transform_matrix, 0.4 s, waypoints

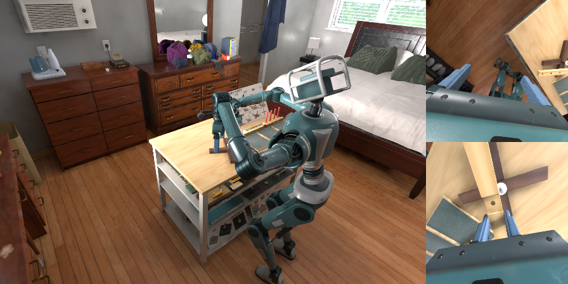R 528 -103 135, -1 0 -100, 76 66 0, 30. L 310 382 387, 0 0 -100, 39 -92 0, 110. Base. Camera -181 1126 978, 48 -68 -55, -81 -59 3
right matrix: -0.655 0.756 -0.006 0.528 0.756 0.655 0.000 -0.103 0.004 -0.005 -1.000 0.135; gripper: 0.030
left matrix: 0.921 0.389 -0.001 0.310 0.389 -0.921 -0.001 0.382 -0.002 0.000 -1.000 0.387; gripper: 0.110
base: 0.000 0.000 0.000

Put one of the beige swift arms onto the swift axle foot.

right matrix: -0.693 0.721 0.001 0.537 0.721 0.693 0.005 -0.080 0.003 0.005 -1.000 0.117; gripper: 0.000
left matrix: 0.921 0.389 -0.002 0.309 0.389 -0.921 -0.002 0.382 -0.002 0.001 -1.000 0.387
